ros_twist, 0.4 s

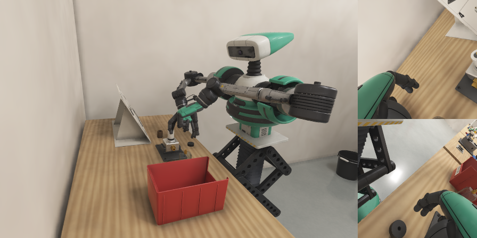R 307 -121 73, 1 0 -100, -19 98 0, 72, tips 15 3 124, 24 90 125, 6 90 125, -10 40 66, -21 39 60. L 424 99 182, 5 3 -100, -94 35 -4, 93, tips 15 7 124, 24 -101 126, 6 -100 126, -10 -40 66, -21 -39 60. Base. Camera 719 833 511, -32 -89 -33, -94 33 4

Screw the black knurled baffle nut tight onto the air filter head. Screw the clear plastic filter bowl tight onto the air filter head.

right_twist: {linear: {x: -0.018, y: 0.021, z: -0.015}, angular: {x: -0.02, y: 0.06, z: 0.11}}
right_gripper: {position: 0.072}
right_thumb: {thumb_x: 0.000, thumb_y: 0.000, thumb_z: 0.000}
right_index: {index_x: 0.000, index_y: 0.000, index_z: 0.000}
right_middle: {middle_x: 0.000, middle_y: 0.000, middle_z: 0.000}
right_ring: {ring_x: 0.000, ring_y: 0.000, ring_z: 0.000}
right_little: {little_x: 0.000, little_y: 0.000, little_z: 0.000}
left_twist: {linear: {x: -0.001, y: 0.046, z: -0.056}, angular: {x: -0.07, y: 0.11, z: 0.20}}
left_gripper: {position: 0.093}
left_thumb: {thumb_x: 0.000, thumb_y: 0.000, thumb_z: 0.000}
left_index: {index_x: 0.000, index_y: 0.000, index_z: 0.000}
left_middle: {middle_x: 0.000, middle_y: 0.000, middle_z: 0.000}
left_ring: {ring_x: 0.000, ring_y: 0.000, ring_z: 0.000}
left_little: {little_x: 0.000, little_y: 0.000, little_z: 0.000}
cmd_vel: {linear: {x: 0.000, y: 0.000}, angular: {z: 0.000}}
